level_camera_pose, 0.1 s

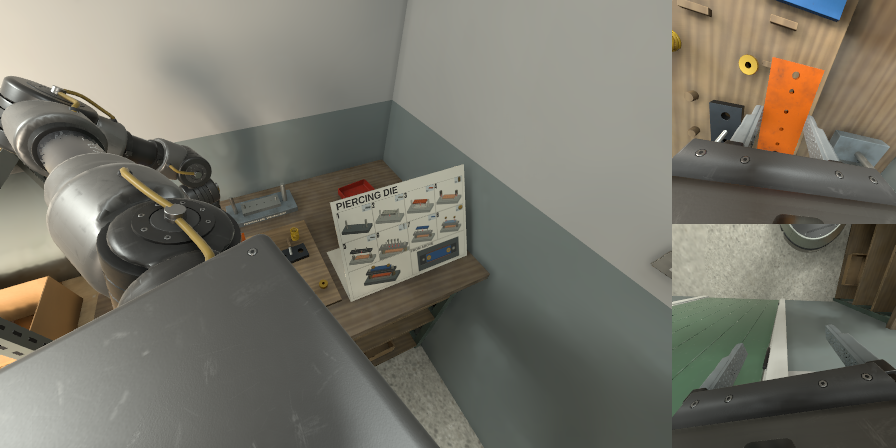R 575 365 -61, 0 100 0, -62 0 78, 110. L -352 652 503, -5 100 -2, -43 0 90, 56. Base. Head 52 48. Camera 723, 0 74 67, 100 0 0
R644591235500600500438500578110 L412663376495600498457500590056 B500500500 E500500

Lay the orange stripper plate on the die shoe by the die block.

L416658386496600498458500591044
